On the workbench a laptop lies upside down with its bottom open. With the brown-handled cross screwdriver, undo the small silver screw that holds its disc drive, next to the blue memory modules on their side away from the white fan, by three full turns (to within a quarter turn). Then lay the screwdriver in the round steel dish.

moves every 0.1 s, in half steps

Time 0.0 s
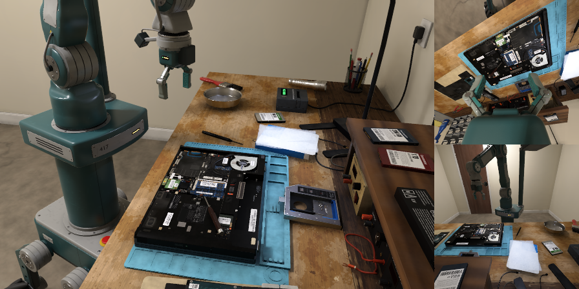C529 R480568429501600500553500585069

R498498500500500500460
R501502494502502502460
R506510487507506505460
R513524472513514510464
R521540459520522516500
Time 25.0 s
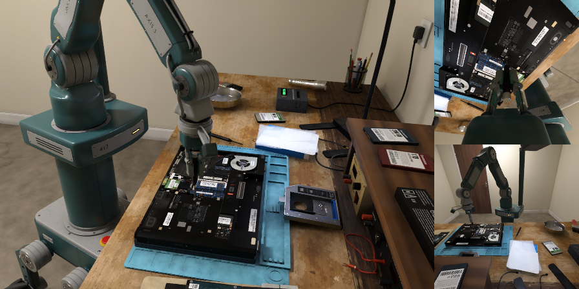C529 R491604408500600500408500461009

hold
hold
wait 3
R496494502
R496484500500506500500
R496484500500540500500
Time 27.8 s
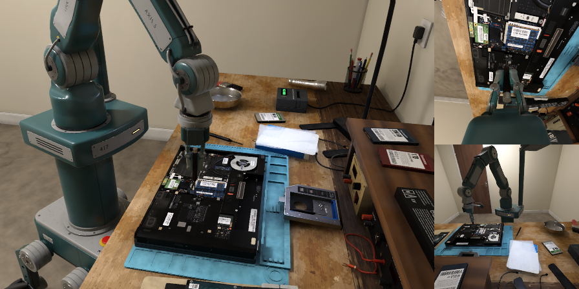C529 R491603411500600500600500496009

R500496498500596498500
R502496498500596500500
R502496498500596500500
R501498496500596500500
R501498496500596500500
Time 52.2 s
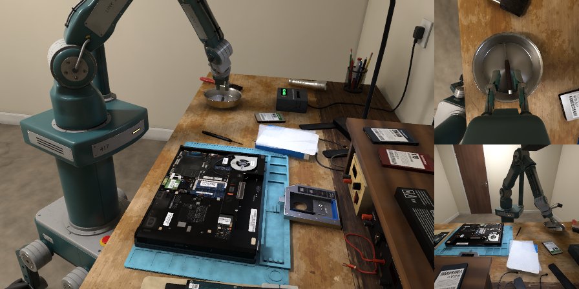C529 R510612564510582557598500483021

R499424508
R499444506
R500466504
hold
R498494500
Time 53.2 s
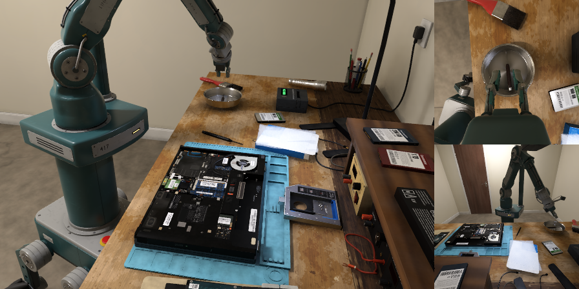C529 R510602566510582557598500483021

hold
hold
hold
hold
hold
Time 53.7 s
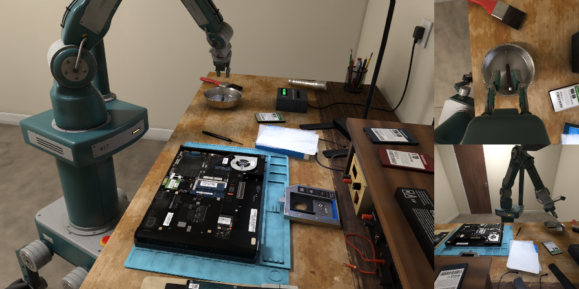C529 R510602566510582557598500483021

done
